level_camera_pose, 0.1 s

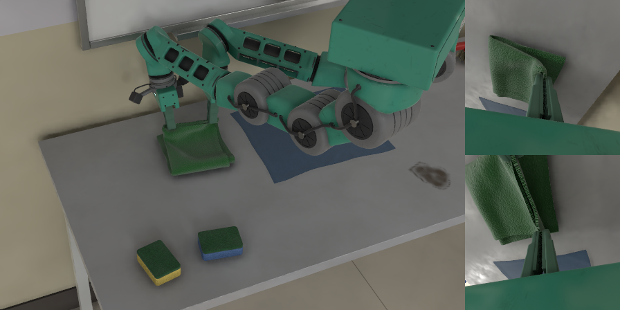R -18 1311 1598, -5 98 -20, -30 18 94, 4. L -123 1303 1562, 15 98 -13, -29 17 94, 2. Base. Camera 1356, 2 66 75, 100 -3 0
R495828650495598480470518594004 L469826640515598487471517594002 B500500500

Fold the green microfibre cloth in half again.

R495828650495598480470518594000 L469826640515598487471517594000
